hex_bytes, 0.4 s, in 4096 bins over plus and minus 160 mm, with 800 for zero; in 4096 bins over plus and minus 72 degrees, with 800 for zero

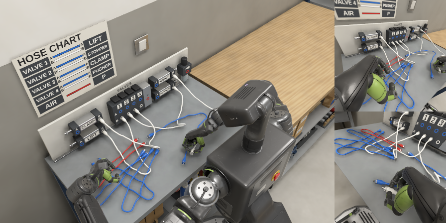R 73 1115 864, -11 90 -43, -92 7 38, 2, tips 18 33 107, 19 57 109, 6 45 62, -10 42 55, -22 42 50. L -229 965 663, 59 74 31, 46 1 -89, 14, tips 17 -26 107, 17 -68 108, 7 -44 74, -10 -41 66, -21 -39 60. Base. Camera 1147, -3 70 72, 100 4 0

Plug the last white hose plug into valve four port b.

7D48A87A37E180482DFFF800800800800800800800800800800800800800800800800800800800800800D89800800800800800800800800800800800800800800800800800800
